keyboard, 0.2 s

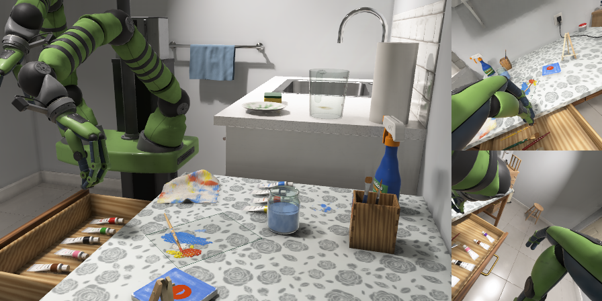R -542 199 1021, 0 100 0, -27 0 -96, 118, tips 15 -28 141, 23 110 144, 6 110 144. L -298 315 810, 5 98 -17, -96 10 25, 0, tips 15 -39 146, 22 -47 143, 6 -46 143. Camera 423, 0 29 96, 100 0 0

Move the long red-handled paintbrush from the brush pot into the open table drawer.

L> thumb -1 -1 0 index 0 1 0
